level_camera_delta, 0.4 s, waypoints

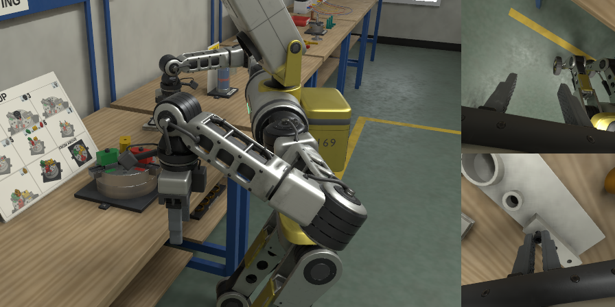R -182 660 1606, 0 100 0, 72 1 -69, 12. L -78 504 768, 0 100 0, 10 0 100, 62. Base. Camera 725, 1 43 90, 100 -2 0

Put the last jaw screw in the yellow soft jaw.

R494450483499477500488 L500500500 B500500500
